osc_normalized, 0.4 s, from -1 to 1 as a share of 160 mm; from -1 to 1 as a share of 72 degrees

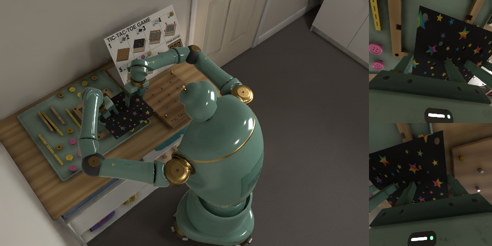R 574 31 74, 3 22 -97, -17 -96 -23, 77. L 601 183 76, -4 -22 -97, -17 -96 22, 77. Base. Camera -136 663 1386, 29 -44 -85, -79 -61 5

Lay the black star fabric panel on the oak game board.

[-0.001, 0.000, 0.032, -0.002, -0.003, -0.002, -0.37, 0.000, 0.002, 0.028, -0.004, -0.002, 0.001, -0.36, 0.000, 0.000, 0.000]
